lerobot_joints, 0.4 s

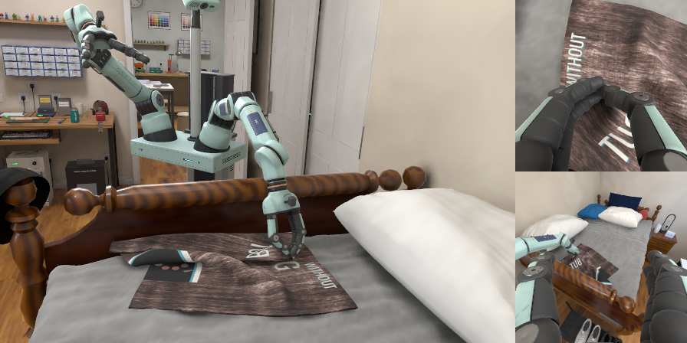R joints -9 52 56 51 -39 54 44, 709 242 1450, 30 87 -39, 95 -33 0, 152, tips 0 -92 177, 15 91 178, -15 91 178. L joints 33 57 -25 43 -14 50 92, 652 833 946, 23 37 -90, 83 -55 -2, 0, tips 0 4 176, 15 -4 177, -15 -12 179. Torso joints 578. Camera 1598 1186 1526, -85 -42 -32, -46 89 5
{"right_j1.pos": -9.5, "right_j2.pos": 52.0, "right_j3.pos": 56.3, "right_j4.pos": 51.4, "right_j5.pos": -38.5, "right_j6.pos": 54.1, "right_j7.pos": 44.5, "right_grip.pos": 100, "right_thumb_x.pos": 0.0, "right_thumb_y.pos": -92.2, "right_thumb_z.pos": 176.8, "right_index_x.pos": 15.2, "right_index_y.pos": 90.8, "right_index_z.pos": 178.1, "right_middle_x.pos": -15.2, "right_middle_y.pos": 90.6, "right_middle_z.pos": 178.4, "left_j1.pos": 33.0, "left_j2.pos": 57.0, "left_j3.pos": -24.9, "left_j4.pos": 43.0, "left_j5.pos": -14.3, "left_j6.pos": 50.2, "left_j7.pos": 91.6, "left_grip.pos": 0, "left_thumb_x.pos": 0.0, "left_thumb_y.pos": 3.8, "left_thumb_z.pos": 175.5, "left_index_x.pos": 15.2, "left_index_y.pos": -3.9, "left_index_z.pos": 177.3, "left_middle_x.pos": -15.2, "left_middle_y.pos": -11.5, "left_middle_z.pos": 179.0, "t1.pos": 577.8}

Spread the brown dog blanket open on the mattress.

{"right_j1.pos": -9.4, "right_j2.pos": 52.0, "right_j3.pos": 56.2, "right_j4.pos": 51.5, "right_j5.pos": -38.5, "right_j6.pos": 54.1, "right_j7.pos": 44.5, "right_grip.pos": 100, "right_thumb_x.pos": 0.0, "right_thumb_y.pos": -92.1, "right_thumb_z.pos": 176.9, "right_index_x.pos": 15.2, "right_index_y.pos": 90.2, "right_index_z.pos": 178.1, "right_middle_x.pos": -15.2, "right_middle_y.pos": 90.5, "right_middle_z.pos": 178.5, "left_j1.pos": 35.2, "left_j2.pos": 51.9, "left_j3.pos": -21.3, "left_j4.pos": 46.6, "left_j5.pos": -11.9, "left_j6.pos": 51.9, "left_j7.pos": 86.2, "left_grip.pos": 0, "left_thumb_x.pos": 0.0, "left_thumb_y.pos": -20.9, "left_thumb_z.pos": 160.4, "left_index_x.pos": 15.2, "left_index_y.pos": 15.4, "left_index_z.pos": 167.0, "left_middle_x.pos": -15.2, "left_middle_y.pos": 12.6, "left_middle_z.pos": 167.7, "t1.pos": 577.7}
